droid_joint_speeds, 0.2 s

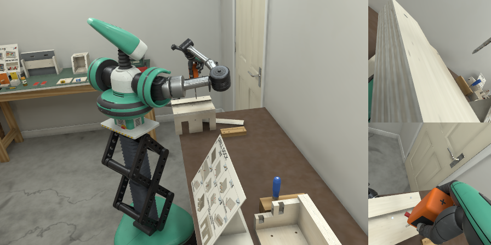R joints 100 59 -73 129 -102 89 -114, 406 -133 369, -4 6 -100, 100 7 -4, 36, tips 18 22 124, 23 73 125, 5 72 125, -10 43 56, -22 42 51. L joints 34 11 -51 59 127 -63 -17, 390 -126 105, -71 -70 -5, -70 71 -1, 13, tips 13 -29 124, 22 -57 125, 3 -57 124, -13 -57 121, -28 -55 109. Torso joints 355. Base. Camera -924 -1190 971, 66 58 -48, 63 -78 -8

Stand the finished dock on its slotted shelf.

[-0.12, 0.79, 0.11, 0.22, 0.03, -0.06, -0.17, 0.79, -0.009, 0.001, 0.000, 0.000, 0.000, 0.000, 0.000, 0.000, 0.000, 0.000, 0.000, 0.000, 0.000, 0.000, 0.000, 0.00, 0.00, 0.00, 0.00, 0.00, 0.00, 0.00, 1.00, 0.000, 0.000, 0.000, 0.000, 0.000, 0.000, 0.000, 0.000, 0.000, 0.000, 0.000, 0.000, 0.000, 0.000, 0.000, 0.000, 0.000, 0.000, 0.00]
